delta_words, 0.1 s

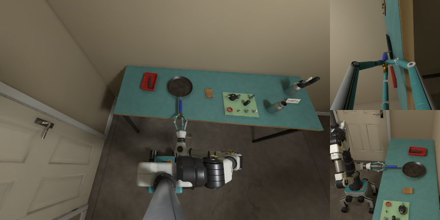R 134 1003 405, 5 0 100, -65 76 3, 11, tips 0 -11 198, 9 4 199, -11 9 199. Base. Camera 1905, 0 91 41, 100 0 0

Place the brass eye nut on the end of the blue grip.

R left 1 down 1 near 1 tipaway 1 tipleft 36 close 4t499509497i479502493m524482488 B500500500
